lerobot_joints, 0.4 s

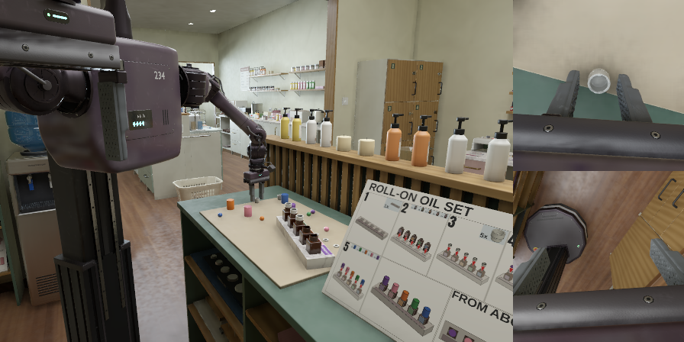R joints -5 132 15 105 -84 42 115, 402 -399 427, 0 0 -100, 0 -100 0, 110. L joints 82 118 -128 79 -47 12 -149, 72 679 34, 0 0 -100, -40 -92 0, 40. Torso joints 859. Base. Camera 666 -571 478, -42 88 -23, 90 43 -1
{"right_j1.pos": -5.2, "right_j2.pos": 131.6, "right_j3.pos": 14.8, "right_j4.pos": 105.5, "right_j5.pos": -84.1, "right_j6.pos": 41.7, "right_j7.pos": 115.3, "right_grip.pos": 100, "left_j1.pos": 82.4, "left_j2.pos": 117.7, "left_j3.pos": -127.7, "left_j4.pos": 78.6, "left_j5.pos": -46.6, "left_j6.pos": 11.7, "left_j7.pos": -149.3, "left_grip.pos": 37, "t1.pos": 859.4, "forward.pos": 0.0, "left.pos": 0.0, "turn_left.pos": 0.0}

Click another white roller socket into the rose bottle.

{"right_j1.pos": -5.3, "right_j2.pos": 131.6, "right_j3.pos": 14.9, "right_j4.pos": 105.4, "right_j5.pos": -84.1, "right_j6.pos": 41.7, "right_j7.pos": 115.4, "right_grip.pos": 100, "left_j1.pos": 82.3, "left_j2.pos": 117.8, "left_j3.pos": -127.6, "left_j4.pos": 78.9, "left_j5.pos": -46.3, "left_j6.pos": 11.1, "left_j7.pos": -149.2, "left_grip.pos": 12, "t1.pos": 859.4, "forward.pos": 0.0, "left.pos": 0.0, "turn_left.pos": 0.0}
